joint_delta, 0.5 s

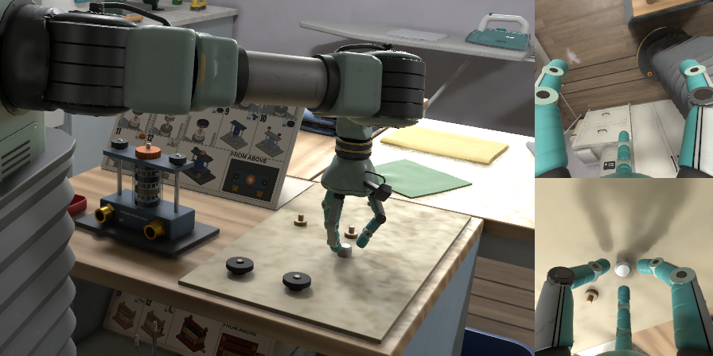R joints 80 63 -98 77 -116 87 71, 500 -489 897, 0 0 -100, -15 99 0, 40, tips 0 -29 147, 24 14 146, -24 14 147. L joints 112 59 -84 125 -113 130 -68, 360 274 1176, 0 0 -100, 0 -100 0, 142, tips 0 82 147, 71 -41 147, -71 -41 147. Torso joints 430. Base. Camera -762 -519 1429, 94 12 -33, 15 -99 7

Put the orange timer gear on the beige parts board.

R596504501610459622552507t500498500i503502500m497502500 L500500500499500500500500 B500500500
